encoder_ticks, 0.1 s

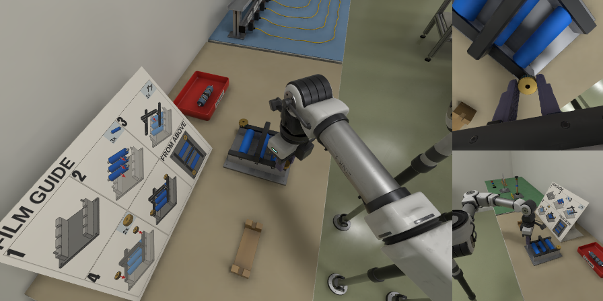R joints -84 91 84 135 85 93 163, 567 98 71, 0 0 -100, -56 -83 0, 26. Torso joints 600. Base. Camera 590 429 576, 22 -52 -82, -94 -33 -4
1091,3089,3008,3579,3015,3105,3905,26,600,0,0,2048

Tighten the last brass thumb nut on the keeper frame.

1087,3088,3008,3583,3016,3104,3903,37,600,0,0,2048
